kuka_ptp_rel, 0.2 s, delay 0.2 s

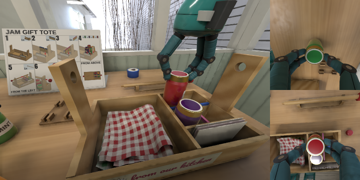R joints 92 66 -76 126 -94 82 -10, 398 -165 148, 19 0 -98, 0 -100 0, 43, tips 0 -30 145, 12 30 147, -12 30 147. L joints 72 83 -69 114 -85 75 46, 400 301 88, 0 -10 -99, 100 0 0, 43, tips 0 30 145, 12 -31 147, -12 -29 146. Torso joints 486. Base. Head -10 30. Camera 197 -16 228, 85 -15 -50, -17 -99 0

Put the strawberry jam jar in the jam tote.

R: PTP_REL {A1 -0.56, A2 -0.43, A3 -0.36, A4 -0.13, A5 -0.86, A6 -0.35, A7 0.23}
R: GRIP(27.9)
L: GRIP(27.9)
